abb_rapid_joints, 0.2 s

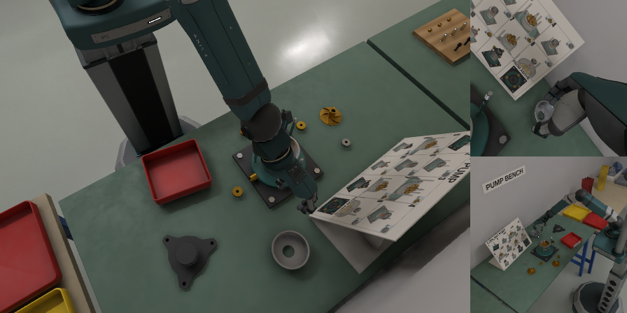R joints -16 54 85 3 -2, 699 203 161, 1 -2 -100, 95 31 1, 50, tips 15 11 124, 21 77 125, 4 76 125. Torso joints 810. Base. Camera 841 -34 837, -39 22 -89, 48 88 0
MoveAbsJ [-16.4,53.8,85.5,3.3,-2.1], vmax, fine, tool0;
g_MoveTo 50.2;
Set_thumb [15.1,11.0,124.3];
Set_index [21.0,76.5,125.4];
Set_middle [4.1,75.7,125.3];
Set_torso [809.8];
Set_base [0.0,0.0,0.0];

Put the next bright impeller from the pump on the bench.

MoveAbsJ [-19.3,47.1,94.0,2.1,-1.3], vmax, fine, tool0;
g_MoveTo 38.8;
Set_thumb [15.2,19.1,124.3];
Set_index [21.0,70.5,124.4];
Set_middle [4.1,72.7,124.3];
